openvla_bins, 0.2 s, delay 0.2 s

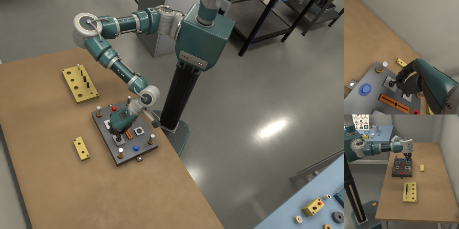R -216 76 962, -27 50 82, -83 31 -47, 0, tips 15 37 124, 24 52 125, 7 53 125, -10 41 61, -21 40 55. Base. Camera 980, 21 -54 -81

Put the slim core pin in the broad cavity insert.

128 130 131 128 128 128 0 128 128 128 128 128 128 128 128 128 128 128 128 128 128 128 128 128 128
